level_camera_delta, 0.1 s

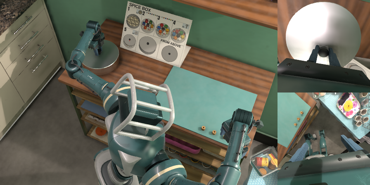R 328 1216 594, 0 100 0, 43 0 -90, 110. L -308 1461 1358, 1 100 0, 49 -1 87, 32. Base. Camera 2348, -3 81 58, 100 4 0

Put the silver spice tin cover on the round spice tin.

R500500500 L500498500500500500468 B500500500
